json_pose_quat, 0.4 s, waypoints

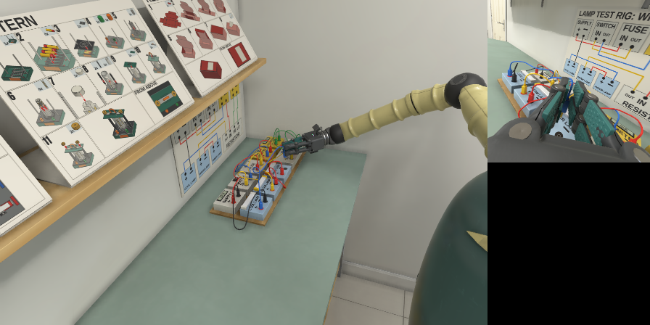R 904 -290 963, 39 92 -10, 92 -39 0, 11. Base. Camera 14 616 1647, 69 -52 -51, -63 -77 -6
{"arm": {"position": [0.904, -0.290, 0.963], "rotation": [0.370, -0.618, -0.409, -0.560], "gripper": 0.011}, "base": [0.000, 0.000, 0.000]}

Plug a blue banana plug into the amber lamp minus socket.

{"arm": {"position": [0.911, -0.301, 0.922], "rotation": [0.389, -0.599, -0.412, -0.566], "gripper": 0.000}}
